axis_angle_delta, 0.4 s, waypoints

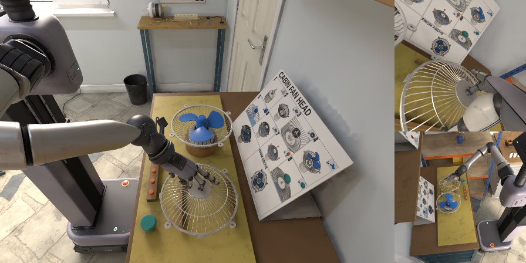R 478 -324 125, 2 7 -100, 91 -41 -2, 81, tips 12 -3 104, 23 122 80, 3 79 106, -9 34 55. Base. Camera 484 -657 630, 4 72 -69, 100 -5 1

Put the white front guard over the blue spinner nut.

position: 0.1 0.0 -1.0; rotation: -0.10 0.76 -0.64 0.9; thumb: 0.0 0.0 0.0; index: 0.0 0.1 -0.1; middle: 0.0 -0.1 0.0; ring: 0.0 0.0 0.0
